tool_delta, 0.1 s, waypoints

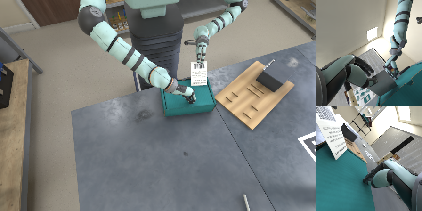R 131 639 370, 32 94 -11, 90 -34 -28, 0, tips 11 41 103, 17 38 104, 3 42 105. L 183 583 547, -15 45 -88, 1 89 45, 14, tips 13 -26 105, 18 -52 105, 3 -53 106. Base. Camera 1483, -1 88 47, 100 2 0

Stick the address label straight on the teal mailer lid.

R499499503499501500500t504517492i498489495m501492496 L464503468494501507501t499501499i500500500m500500500 B500500500
